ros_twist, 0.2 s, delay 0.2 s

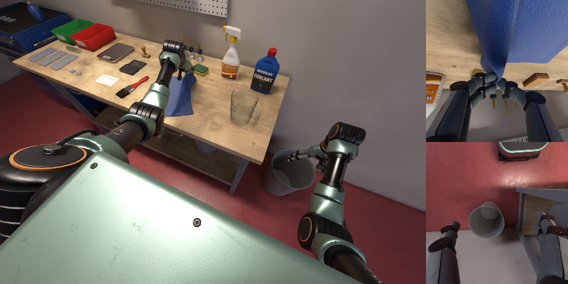R 544 -238 859, 0 0 -100, 0 100 0, 126, tips 0 -75 146, 12 74 147, -12 74 147. L 754 492 994, 59 23 -77, -25 96 10, 0, tips 0 9 144, 12 -9 146, -12 -8 145. Camera 117 31 1489, 48 23 -85, 43 -90 0

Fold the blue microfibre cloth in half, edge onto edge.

right_twist: {linear: {x: 0.000, y: 0.000, z: 0.000}, angular: {x: 0.00, y: 0.00, z: 0.00}}
right_gripper: {position: 0.126}
right_thumb: {thumb_x: 0.000, thumb_y: 0.000, thumb_z: 0.000}
right_index: {index_x: 0.000, index_y: 0.000, index_z: 0.000}
right_middle: {middle_x: 0.000, middle_y: 0.000, middle_z: 0.000}
left_twist: {linear: {x: -0.009, y: 0.173, z: -0.050}, angular: {x: 0.30, y: -0.26, z: 0.19}}
left_gripper: {position: 0.000}
left_thumb: {thumb_x: 0.000, thumb_y: 0.000, thumb_z: 0.000}
left_index: {index_x: 0.000, index_y: 0.000, index_z: 0.000}
left_middle: {middle_x: 0.000, middle_y: 0.000, middle_z: 0.000}
